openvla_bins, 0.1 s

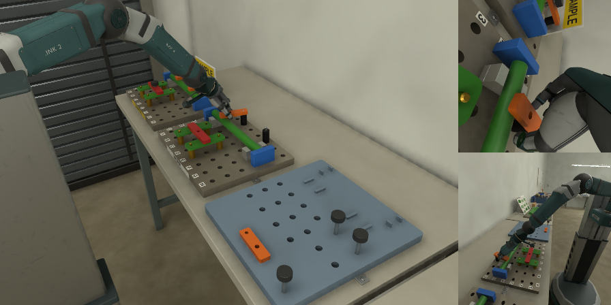R 1 -144 1310, 59 69 43, -2 -52 86, 25, tips 16 19 124, 15 75 126, 7 44 74. Base. Camera 1529, -6 -84 -54

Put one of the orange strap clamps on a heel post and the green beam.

128 129 126 128 130 129 65 128 128 128 128 127 127 128 128 128 128 128 128
